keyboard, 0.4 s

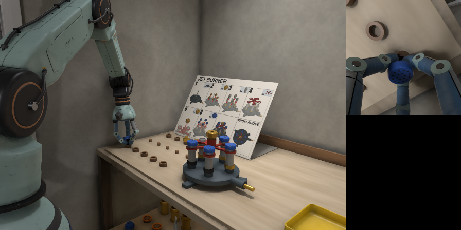R -182 346 1004, 10 99 -12, -85 14 51, 5, tips 0 -17 144, 7 3 143, -6 3 143. Camera 379, 0 23 97, 100 0 0

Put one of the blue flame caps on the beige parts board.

> d1 r2 i2 j1 x5 thumb 0 2 -1 index -1 -1 -1 middle 2 -1 -1
